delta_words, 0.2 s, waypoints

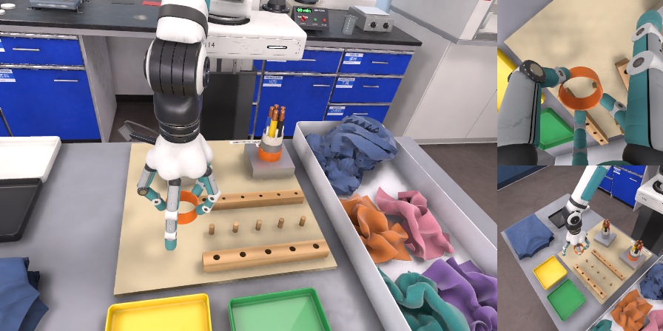R -75 429 406, 0 100 -1, 96 1 29, 55, tips 0 -34 146, 98 -32 141, 21 30 146, -21 30 147, -89 -29 145. Camera 548, 7 63 77, 99 -11 0

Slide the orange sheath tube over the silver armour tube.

R left 4 up 59 away 31 tipaway 0 close 14t500508497i502499499m495494497r505494498l500500500
